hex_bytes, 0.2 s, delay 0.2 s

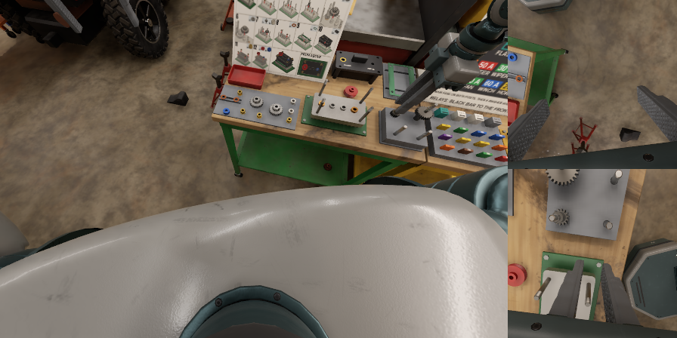R 458 418 372, -1 100 0, -24 0 -97, 26. L -369 260 490, 0 100 0, -98 0 -18, 128. Head -10 69. Camera 555, 0 93 36, 100 0 0

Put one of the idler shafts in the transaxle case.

89182491E800800800CC0800801800800800800000800800
